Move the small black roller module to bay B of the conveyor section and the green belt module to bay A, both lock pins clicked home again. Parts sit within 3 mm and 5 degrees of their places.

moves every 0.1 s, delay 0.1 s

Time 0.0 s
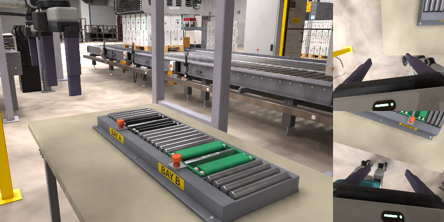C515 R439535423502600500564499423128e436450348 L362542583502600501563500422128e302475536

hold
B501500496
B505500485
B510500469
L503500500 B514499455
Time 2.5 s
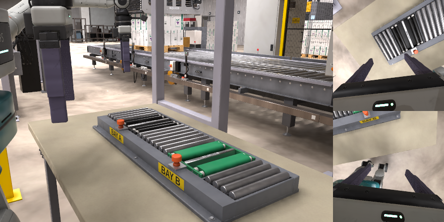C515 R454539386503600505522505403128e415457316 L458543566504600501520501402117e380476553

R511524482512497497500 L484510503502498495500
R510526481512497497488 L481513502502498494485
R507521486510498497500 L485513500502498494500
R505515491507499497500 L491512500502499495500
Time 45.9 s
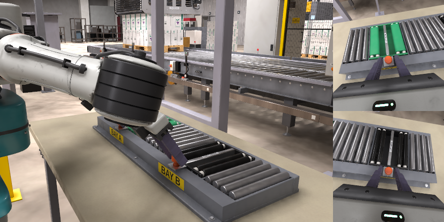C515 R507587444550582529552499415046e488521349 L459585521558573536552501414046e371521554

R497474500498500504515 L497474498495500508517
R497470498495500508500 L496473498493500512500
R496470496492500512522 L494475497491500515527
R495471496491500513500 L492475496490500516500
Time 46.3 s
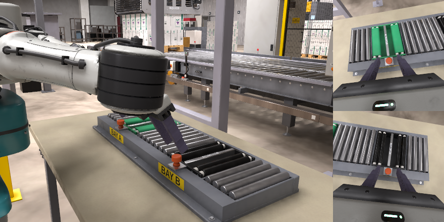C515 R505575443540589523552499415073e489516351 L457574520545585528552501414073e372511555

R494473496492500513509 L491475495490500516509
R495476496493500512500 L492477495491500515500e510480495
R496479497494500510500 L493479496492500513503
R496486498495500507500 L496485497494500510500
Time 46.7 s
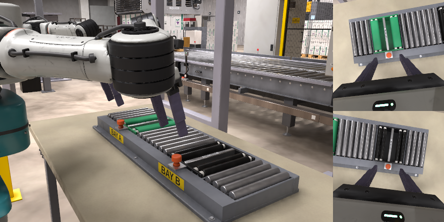C515 R503564442523596513553499415082e492511356 L454564519525596516551501414085e375503553

R497492500497500504500 L497492499496500506500
R498496500 L499497499
R499499499499500500505
L500500500
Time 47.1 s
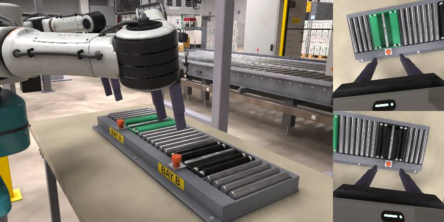C515 R502561442520597510553498415082e493511359 L454561518520597512551500414085e376502552

hold
hold
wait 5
R501501500500500500503
hold
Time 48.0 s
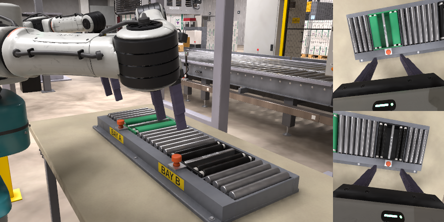C515 R502562442520597510553498415087e493511359 L454561518520597512551500414085e376502552

hold
hold
R500500500500500500494
hold
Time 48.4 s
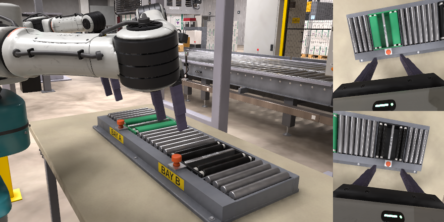C515 R502562442520597510553498415090e493511359 L454561518520597512551500414085e376502552

hold
hold
hold
hold
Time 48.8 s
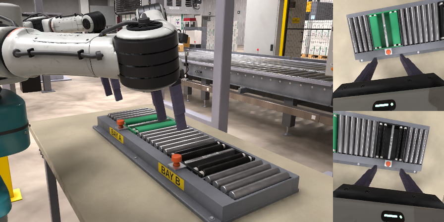C515 R502562442520597510553498415084e493511359 L454561518520597512551500414085e376502552

hold
hold
hold
hold
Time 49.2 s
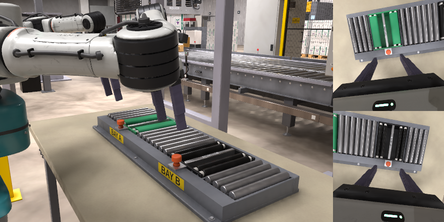C515 R502562442520597510553498415084e493511359 L454561518520597512551500414085e376502552

hold
hold
hold
hold
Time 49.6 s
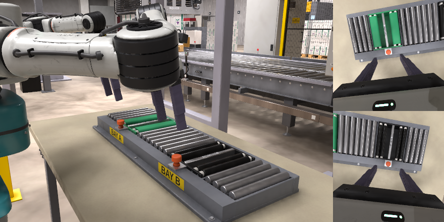C515 R502562442520597510553498415084e493511359 L454561518520597512551500414085e376502552

done
